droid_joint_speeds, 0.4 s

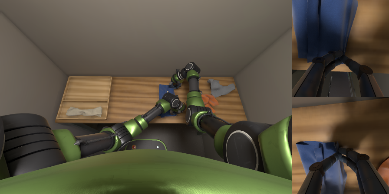R joints 9 21 62 40 -90 78, 578 -227 32, -1 0 -100, 0 -100 0, 0, tips 0 -6 145, 12 4 147, -12 4 147. L joints -52 13 73 30 -57 129, 365 -211 34, 0 1 -100, -5 -100 -1, 0, tips 0 8 145, 12 -3 147, -12 -3 147. Torso joints 795. Base. Head 0 66. Camera 94 -2 917, 41 0 -91, 0 -100 0

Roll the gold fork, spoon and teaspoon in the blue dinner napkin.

[-0.01, -0.01, 0.06, 0.00, -0.04, 0.04, 1.00, 0.000, 0.000, 0.000, 0.000, 0.000, 0.000, 0.000, 0.000, 0.000, 0.01, -0.01, 0.06, 0.00, -0.07, 0.03, 1.00, 0.000, 0.000, 0.000, 0.000, 0.000, 0.000, 0.000, 0.000, 0.000, 0.000, 0.000, 0.000, 0.000, 0.00, 0.00]
